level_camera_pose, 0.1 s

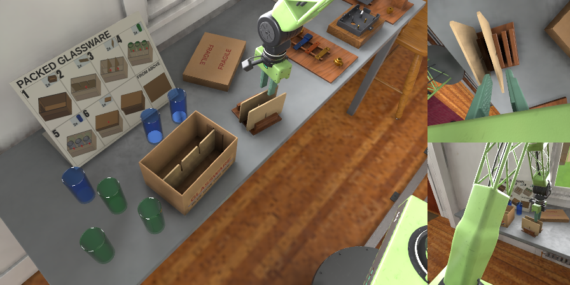R 176 801 743, 0 100 0, -55 0 84, 28. Base. Camera 907, 1 83 56, 100 -1 0
R544700436500600500445500584028 B500500500

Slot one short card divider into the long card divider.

R544704435500600501445500584028
